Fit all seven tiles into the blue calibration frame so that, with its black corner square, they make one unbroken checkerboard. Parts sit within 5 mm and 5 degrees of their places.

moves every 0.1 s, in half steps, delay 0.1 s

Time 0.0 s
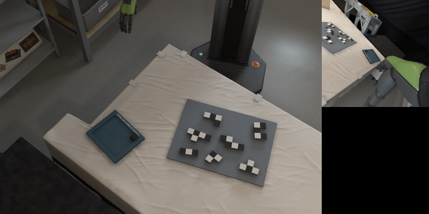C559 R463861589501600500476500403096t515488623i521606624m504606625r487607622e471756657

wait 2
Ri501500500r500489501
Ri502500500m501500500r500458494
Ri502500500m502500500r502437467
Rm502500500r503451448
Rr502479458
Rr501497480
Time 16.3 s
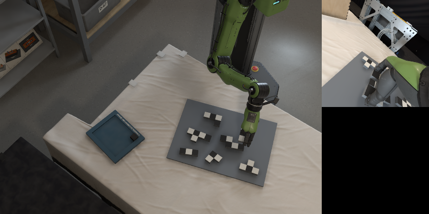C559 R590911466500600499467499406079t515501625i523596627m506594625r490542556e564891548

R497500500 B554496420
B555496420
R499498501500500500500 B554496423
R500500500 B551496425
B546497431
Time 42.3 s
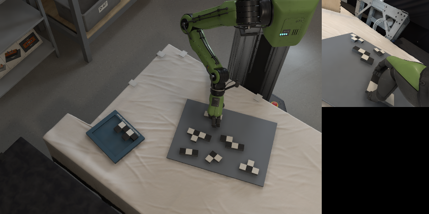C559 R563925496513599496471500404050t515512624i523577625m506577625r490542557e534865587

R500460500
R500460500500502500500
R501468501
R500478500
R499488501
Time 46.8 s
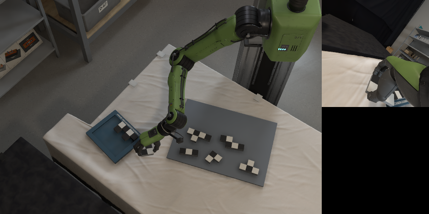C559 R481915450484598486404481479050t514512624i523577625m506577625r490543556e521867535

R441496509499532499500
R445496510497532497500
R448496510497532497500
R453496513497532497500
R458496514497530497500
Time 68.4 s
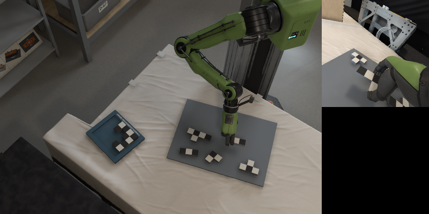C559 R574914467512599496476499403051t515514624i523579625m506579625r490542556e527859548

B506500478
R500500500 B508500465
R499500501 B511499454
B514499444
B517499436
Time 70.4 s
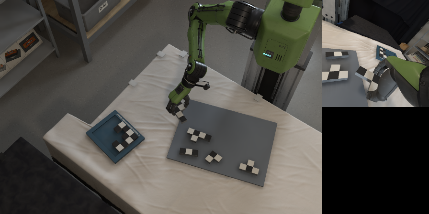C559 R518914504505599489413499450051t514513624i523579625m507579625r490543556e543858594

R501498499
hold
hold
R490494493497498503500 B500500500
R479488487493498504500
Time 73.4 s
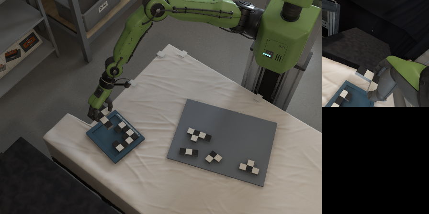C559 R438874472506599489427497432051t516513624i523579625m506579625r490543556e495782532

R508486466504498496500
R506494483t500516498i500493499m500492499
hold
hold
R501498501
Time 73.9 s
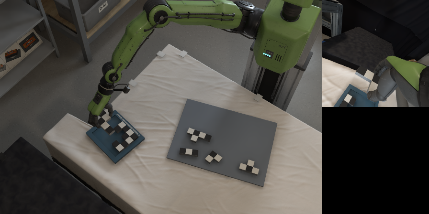C559 R439871466509599492428501430051t515513624i524579625m506579625r490543556e496780523

hold
R500498500500500500500
R500500500
R500510500e500510500
R500522500e500524500
R500534500e500536500
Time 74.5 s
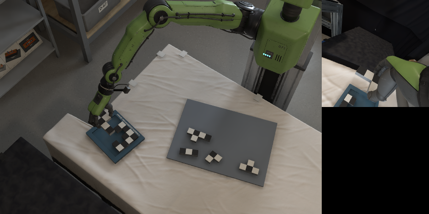C559 R439873466509599492428501430051t515513624i524579625m507579625r490543556e496780523

R500544500e500542497
R500554500e500548494
R500556500e500550494
R499552499e500548494
R500546497e500546497
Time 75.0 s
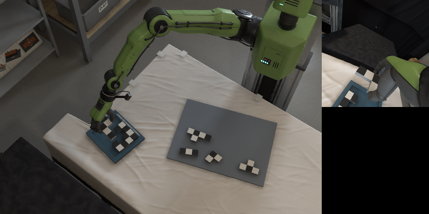C559 R439885466509599492428501431051t515513624i524579625m507579625r490543556e496792523

R499544499e500546500
R500546500e500546500
R500548500e500546500
R500550500e500548497
R499546499e500546500
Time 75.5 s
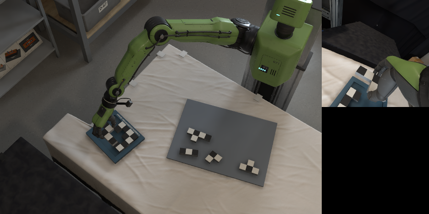C559 R439898466509599492428501431051t515513624i524579625m507579625r490543556e496804523

R499546499e500546500
R500546500e501546499
R500548500e500546500
R500546500e500546500
R499544499e500544500
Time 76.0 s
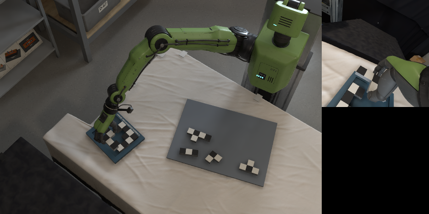C559 R439910466509599492428501431051t515513624i524579625m507579625r490543556e496817523

R500536500e500542503
R500524500e501530504
R500510500e500516503
hold
hold
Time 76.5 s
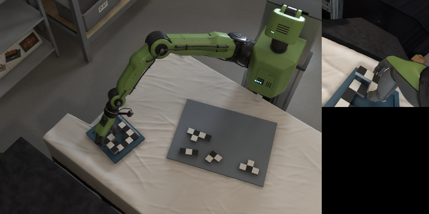C559 R439917466509599492428501430051t515513624i524579625m507579625r490543556e496826523

R503500500
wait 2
R500504503
R497510506501500501500
R496514507
R496514507501502501500
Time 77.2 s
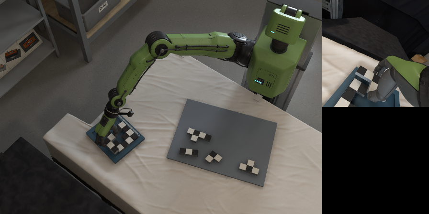C559 R439918466509599492428501430051t515513624i524579625m507579625r490543556e496826523

R499510504
hold
hold
R500500500503500500500
hold
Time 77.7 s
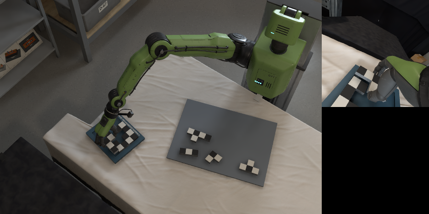C559 R439920467509599492428501431051t515513624i524579625m507579625r490543556e496828523

hold
R500500500
R500506500
R500516500e500516500
R501522499499500501500e500524503
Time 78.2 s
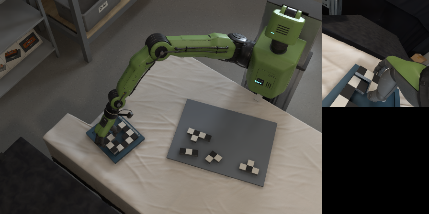C559 R438921467509599494428502431051t515513624i524579625m507579625r490543556e496828523

R500520500e500522503
hold
hold
hold
hold
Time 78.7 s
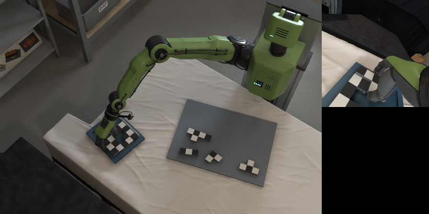C559 R438924467508599493428501431051t515513624i524579625m507579625r490543556e496832523

R503500500
hold
R504498499499500499500
R504498499
R504500499
hold
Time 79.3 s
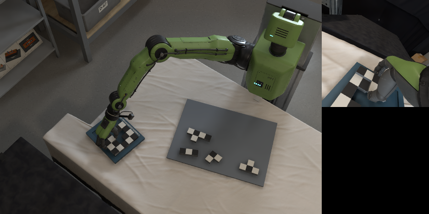C559 R439924467509599493428501431051t515513624i524579625m507579625r490543556e496831523

hold
hold
R500500500
R500506500e500508500
R500510500e500512500
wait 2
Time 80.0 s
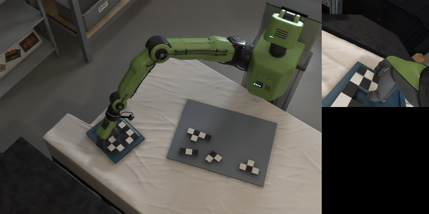C559 R439926467509599492428501431050t515513624i524579625m507579625r490543556e496833523

hold
hold
Rt501508500i500497500m500496499
Rt500501500i500499500m500499500
Rt500499500i500502500m500502500
Rt500498500i500503500m500503500
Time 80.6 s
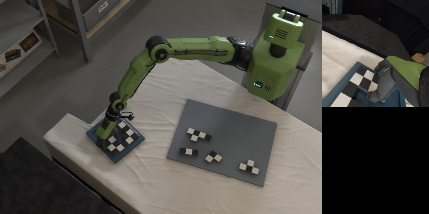C559 R439926467509599492428501431052t515512625i524579625m507579625r490543556e496833523

Rt500497500i500504500m500505500
Rt500495500i500505500m500507500r500499502
Rt500497500r500499505
Rm500505500r500499505
Rr500499506
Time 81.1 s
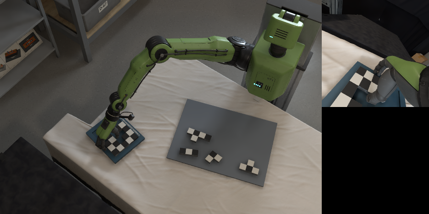C559 R439926467509599492428501431063t515507625i524585625m507586625r490542559e496833523

Rm499502500r500499505
R501496499r500499504
R500492500499498499500t500501500
R500486500497498500500m500499500
R500478500496498499500m501498500
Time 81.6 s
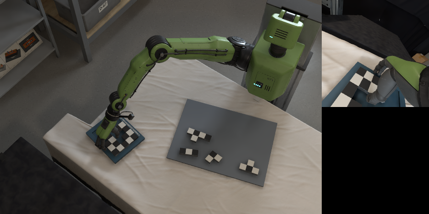C559 R439925467509599492428501430065t515507625i524586625m506588625r490540566e496833524

R500472500494496497500
R500464503494494497500m500499500
R499456501493494496500
R501452501491494494500
R500454500491494494500
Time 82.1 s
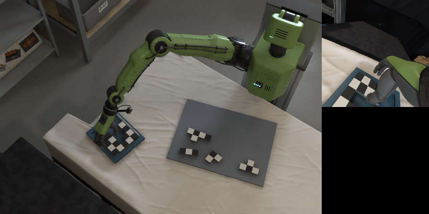C559 R439916467512598487431499428063t515508625i524586625m506586625r490540566e496830529

R500458500494494494500
R500470500496496496500
R501486501
hold
hold
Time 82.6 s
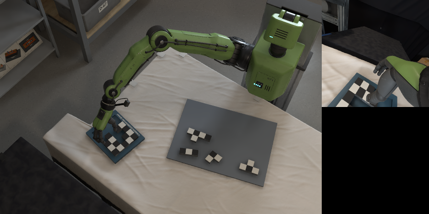C559 R439908467516597483434498425063t515508625i524586625m506586625r490540566e497828533

hold
B499500504
B496500515
B492500531
R503498497 B488500547
R504498496 B485499559
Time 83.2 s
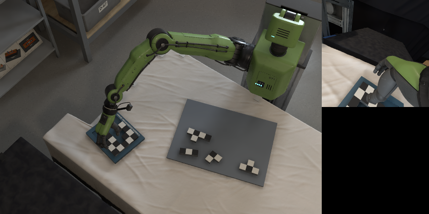C559 R444909459517597484438498422063t515508625i524586625m506586625r490540566e497828530

R504498496 B483499568
B481499572
B481499572
B482499569
B485499561
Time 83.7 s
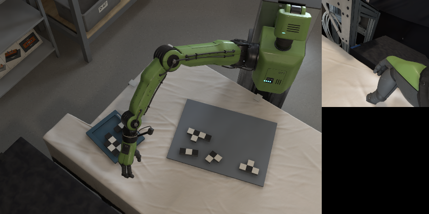C559 R472908425520597489459498409063t515508625i524586625m506586625r490540566e506827508

B488499548
R499500501 B491500532
R497500503 B495500516
R496500504
hold
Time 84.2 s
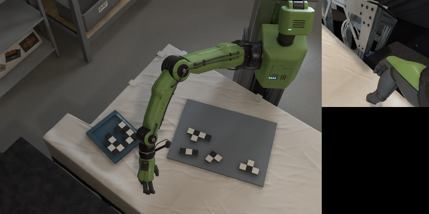C559 R489908411521597492472498404063t515508625i524586625m506586625r490540566e513827495

hold
hold
hold
R500492500e500494500
R500478500e500478500
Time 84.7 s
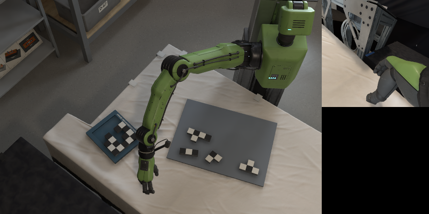C559 R489908411522597491471498404063t515508625i524586625m506586625r490540566e513828496

R500464500e500464500
R501458501e500458500
R501464501e500464500
R501480501e500480500
hold
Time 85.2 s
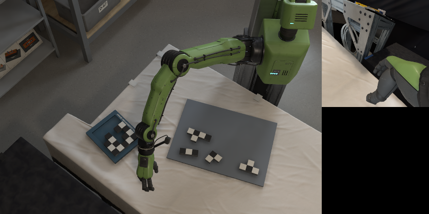C559 R489900411521597491471498404063t515508625i524586625m506586625r490540566e513819495

hold
hold
hold
R511500500500496500500t500498500i500502500m500502500
R523504503501490501500t500497500i500503500m500503500
R534508505501482504500i500503500
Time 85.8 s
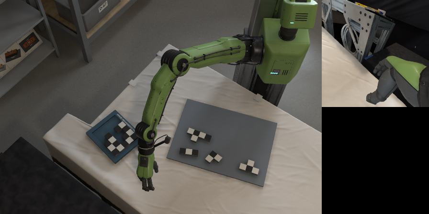C559 R489900412522597492472498404064t515508625i524586625m506587625r490540566e513818496

R545510508501478504500m500501500
R555512512501474504500
R559512517503472506500
R562514519503470506500
R565514522501470504500
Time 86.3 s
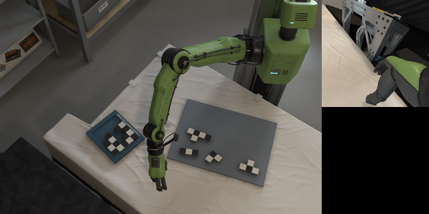C559 R501902414518598498492499400069t515505625i524589625m506589625r490540566e514816496

R565512522501470504500
R562512525501468504500
R562512528503468503500
R565512531501470501500
R565512534501470501500
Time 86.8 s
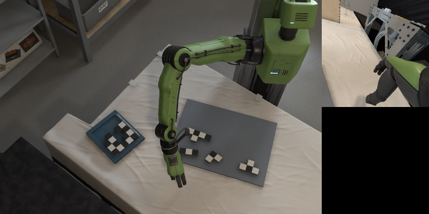C559 R518906420513599504520501402069t515505625i524589625m506589625r490540566e514814497

R562514536500470503500
R560514539499468501500
R561514543500468500500
R564514546501470499500
R565514548501470499500
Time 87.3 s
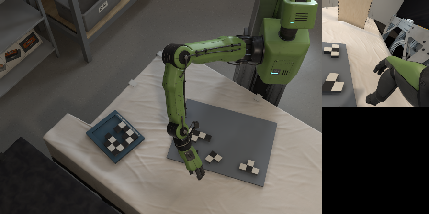C559 R534910429510599507546502411069t515505625i524589625m506589625r490540566e514812499

R563514551500468500500
R558514552499470499500
R554512551500472497500
R548510548500476497500
R538508538500480497500
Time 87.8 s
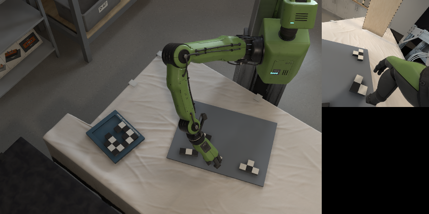C559 R550913441508599509568501427069t515505625i524589625m506589625r490540566e514812499

R526508528501486499500
R513504515501492499500
hold
hold
R500500500
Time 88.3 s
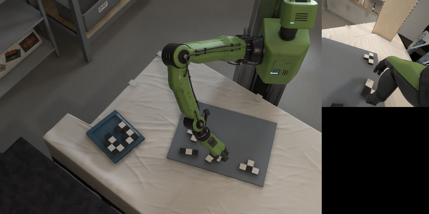C559 R556915447508599510576500435069t515505625i524589625m506589625r490540566e514812499

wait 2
R503500500
R504500501
R504498501
R504496501
R503498503500502500500
hold
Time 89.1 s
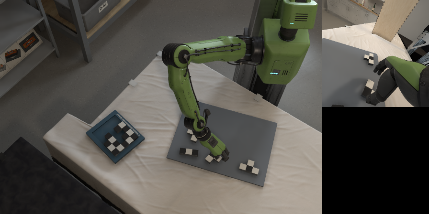C559 R557915448509599510576500435069t515505625i524589625m506589625r490540566e514812499

R500500500
hold
hold
R500510500e499514501
R500528500e499530501
R500542500e500542500
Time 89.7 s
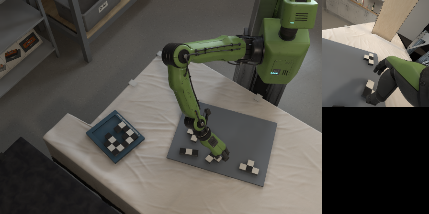C559 R557915448509599510575500434069t515505625i524589625m506589625r490540566e514813499

R500548497e500546500
R501546499e500546500
R501534499e501538501
R501516499e501520501
hold
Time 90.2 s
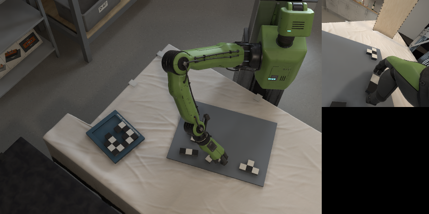C559 R557926448509599510575500434069t515505625i524589625m506589625r490540566e514824499

hold
Rt500503500i500497500m500497500
Rt500504500i500495500m500495500
Rt500504500i500495500m500495500
Rt500504500i500495500m500495500
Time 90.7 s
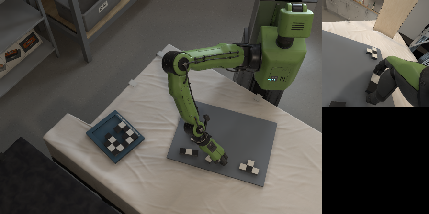C559 R557927448509599510575500434064t515507625i524586625m506586625r490540566e514824499

Rt500504500i500495500m500495500
Rt500504500i500495500m500495500
Rt500504500i500495500m500495500
Rt500499500i500499500m501500500
Rt500505500i500498500m500499500
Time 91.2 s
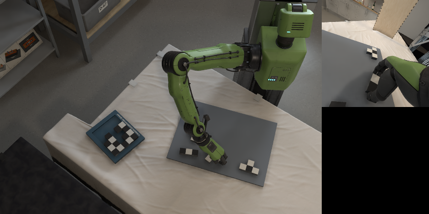C559 R557927448509599510575500434053t515511625i524579625m506579625r490540566e514824499

Rt501511499i499496500m500496499r500500497
Rt501516498i499494499m500493498
Rt501514498i499493499r500500497
Rt501515498i499491499m500491499r500500497
hold
Rt500515498r500500497
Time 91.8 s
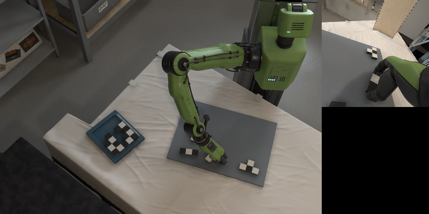C559 R557927448509599510575500434051t515513624i524579625m507579625r490541561e514825499

Rr500501497
hold
hold
R501496501500496500500i500492499r500501498
R500492500500492497500
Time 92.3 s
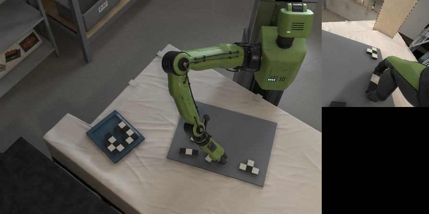C559 R557927448509599510575500434051t515513624i523578625m507579626r490542558e514825499

R499484499500488497500
R499476499501484496500
R499468499501480496500
R500464500501480496500
R500464500501482496500
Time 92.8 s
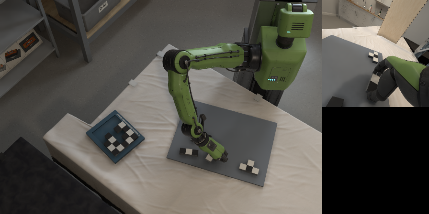C559 R557921447511599512584498445051t515513624i524578625m507579626r490542556e515822500

R501468501501486496500
R500476500500490497500
R500482500500492497500
R500490500
hold
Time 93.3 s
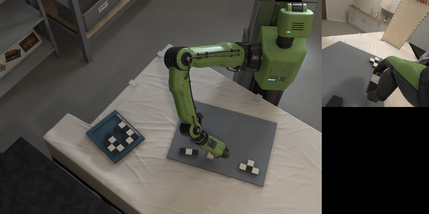C559 R557914448512598514589495454051t515513624i524578625m507579626r490542556e516819501

R500500500
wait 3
B500500498
B500500488
Rt502515498m499492498r500501499 B500500472
B500500455
R499500501 B500500443
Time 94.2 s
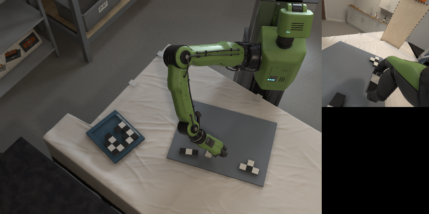C559 R554914450513598513587495451051t515513624i524578625m507579626r490543556e515819504

B500500434
B500500427
B500500425
B500500426
B500500432
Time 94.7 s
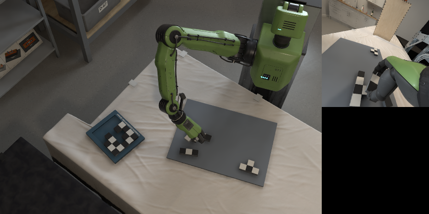C559 R532915470516598510573495432051t516513624i524578625m506578625r490543555e507819532

B500500440
B500500452
B500500466
Rt500516498 B500500483
hold
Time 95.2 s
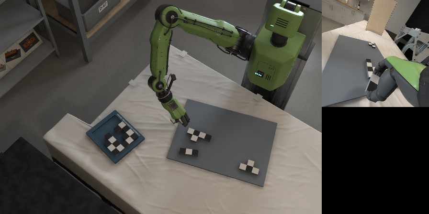C559 R518914491517598506558495419051t516513624i524578625m506578625r490543555e506819557

hold
R501498499
hold
hold
hold
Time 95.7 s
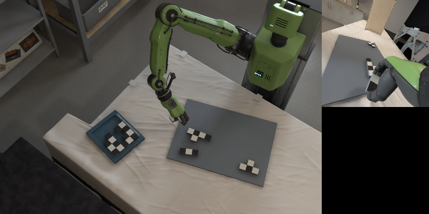C559 R518914492517598506558495418051t515513624i524578625m506578625r490543555e506819558

R500494500
R500480500e500480500
R500464500e500464500
R500452500e500454500
R500450500e500452500
R501458501e500458500
